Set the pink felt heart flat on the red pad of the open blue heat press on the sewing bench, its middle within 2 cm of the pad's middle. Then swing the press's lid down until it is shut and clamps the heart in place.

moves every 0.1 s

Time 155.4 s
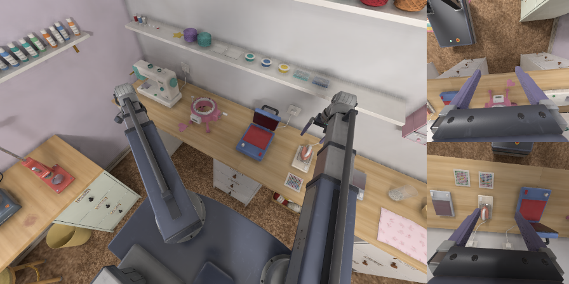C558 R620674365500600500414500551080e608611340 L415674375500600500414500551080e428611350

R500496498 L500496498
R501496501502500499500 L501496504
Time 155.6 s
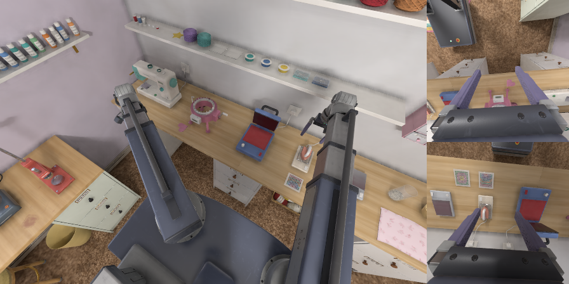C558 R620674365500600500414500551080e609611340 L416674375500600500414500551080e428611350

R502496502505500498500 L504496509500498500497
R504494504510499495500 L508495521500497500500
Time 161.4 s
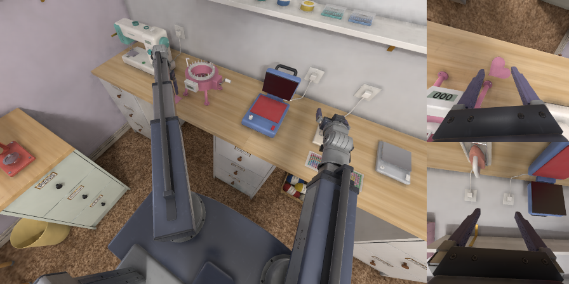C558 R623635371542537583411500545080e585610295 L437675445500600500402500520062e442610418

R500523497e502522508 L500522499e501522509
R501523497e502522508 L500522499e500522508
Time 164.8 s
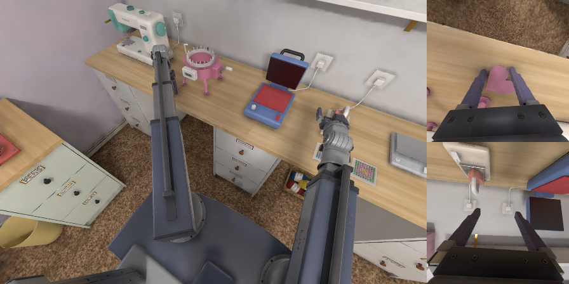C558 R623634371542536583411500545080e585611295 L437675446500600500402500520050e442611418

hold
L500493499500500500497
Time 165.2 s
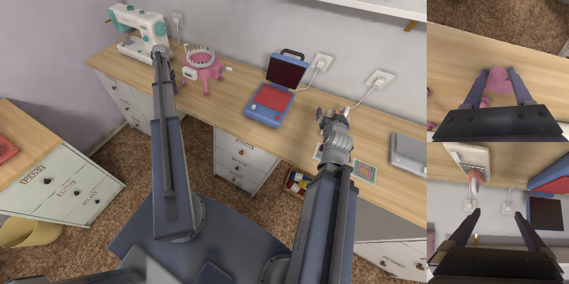C558 R623634371542536583411500545080e585611295 L437675446500600500402500520048e442611419

hold
hold
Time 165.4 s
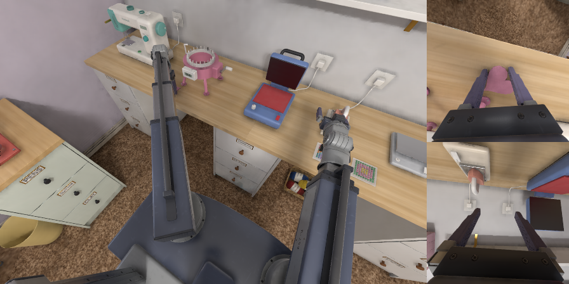C558 R623634371542536583411500545080e585611295 L437675446500600500402500520048e442611419

hold
L500493499501500500497
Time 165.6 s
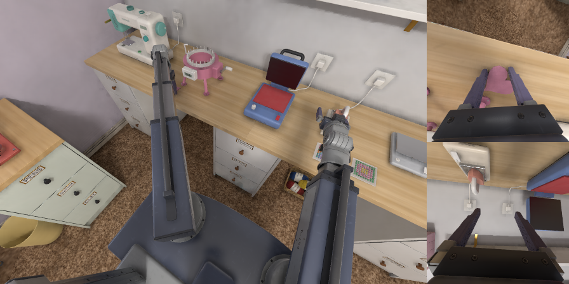C558 R623634371542536583411500545080e585611295 L437675446500600500402500520048e442611419

R500497497 L500493499501500500496
R500493497e502496507 L500489498500500500508e501496509
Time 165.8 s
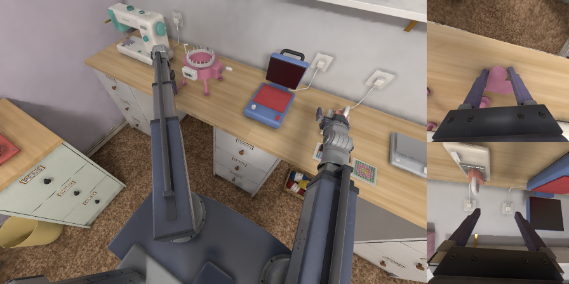C558 R623634371542536583411500545080e585611295 L437675446500600501402500520048e442611418

R500486497e502489507 L500482499e501489510
R500477497e502482507 L500473499e501482510
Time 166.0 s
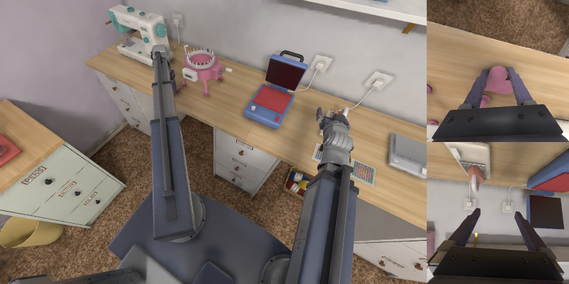C558 R623634371542536583411500545080e585612295 L436675446500600500402500520047e442612418

R500471497e501478506 L501467499e501478509
R500468497e501477506 L501463498e501477509
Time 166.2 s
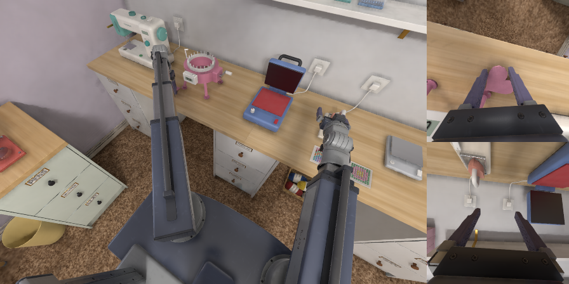C558 R623633371542535584411500545080e585612294 L437675446500600500402500520048e442612418

R500470497e501477506 L500464499e501477509
R500472497e502477507 L500465499e500477509
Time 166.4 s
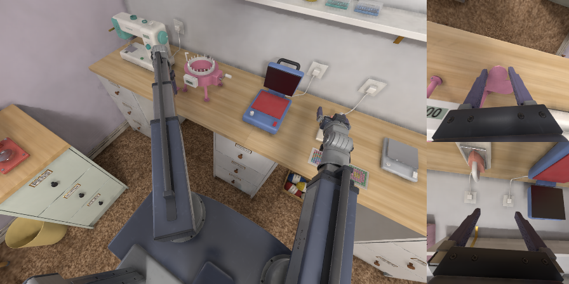C558 R623633371542535584411500545080e585612294 L437675445500600500402500520048e442612418

R500477497e502478508 L500469499e500478509
R500485497 L500477499
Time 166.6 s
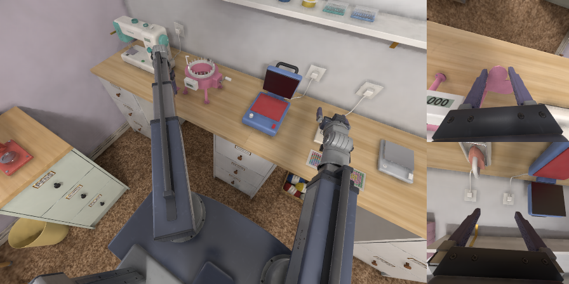C558 R623634371542536583411500545080e585612294 L437675445500600500402500520048e442612418

L500487499
hold
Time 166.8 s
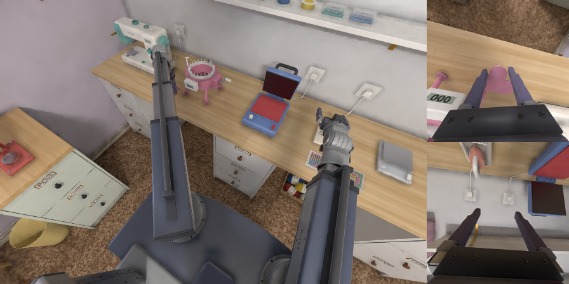C558 R623634371542536583411500545080e585611294 L437675445500600500402500520048e442611418

hold
hold
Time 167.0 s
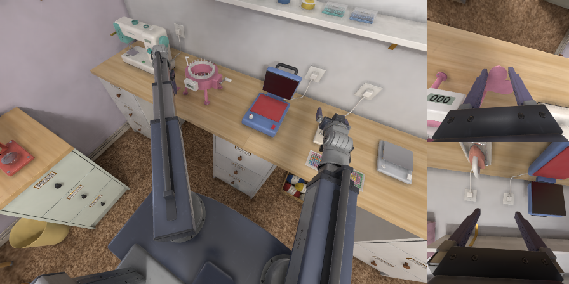C558 R623634371542536583411500545080e585611294 L437675445500600500402500520048e442611418

L502493498
L507493495
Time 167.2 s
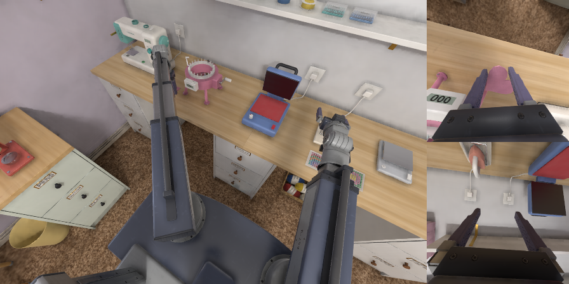C558 R623634371542536583411500545080e585611294 L437675445500600500402500520048e442611418

L514493490500501500500
L527493482500503500500
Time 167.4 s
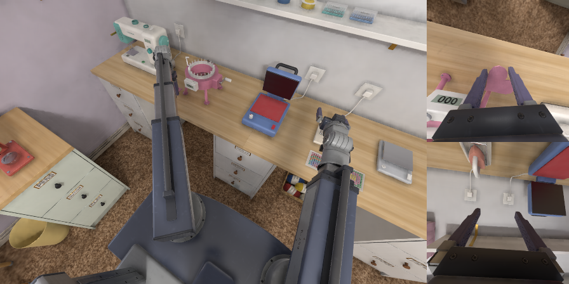C558 R623634371542536583411500545080e585611294 L441675443500600500402500521048e445611416

L539493474500504500500
L549493470500504500500
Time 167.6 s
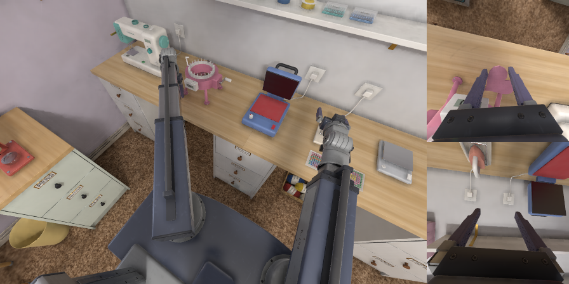C558 R623634371542536583411500545080e585611294 L450675437500600500403500524048e452611411

L554493469500504500500
L555494468500505500500
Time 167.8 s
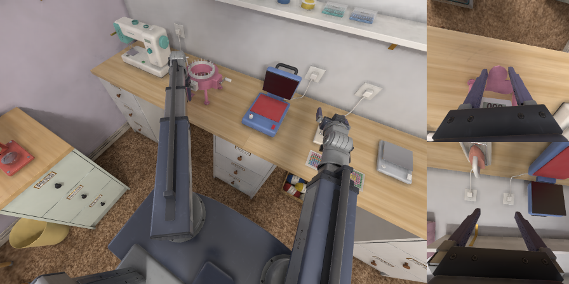C558 R623634371542536583411500545080e585611294 L462675431500600500404499527048e462611405

L555494467500505499500
L556494467500505499500
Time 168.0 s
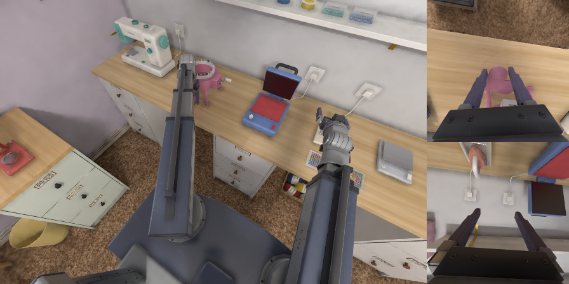C558 R623634371542536583411500545080e585611294 L470675426500600500405500530048e471611398

L547494474500504500500
L525494487
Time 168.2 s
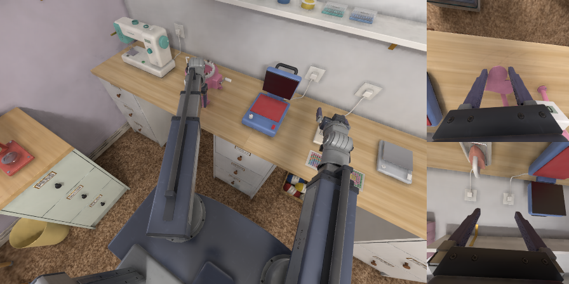C558 R623634371542536583411500545080e585611294 L482675420499600501406499533048e480611392

L507494496
hold
